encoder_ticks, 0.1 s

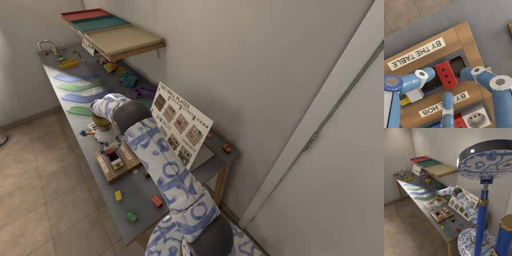R joints -3 52 4 69 7 53 55, 669 88 77, 11 16 -98, 59 -80 -6, 42, tips 0 -30 147, 26 15 147, -24 14 147. Torso joints 475. Base. Head -39 45. Camera 4 100 743, 55 -44 -70, -63 -78 0
2017,2635,2090,2832,2129,2647,2671,42,0,-30,147,26,15,147,-24,14,147,475,0,0,2048,1607,2558

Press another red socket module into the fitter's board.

1980,2639,2049,2811,2131,2673,2783,42,0,-30,147,26,15,147,-24,14,147,475,0,0,2048,1607,2558
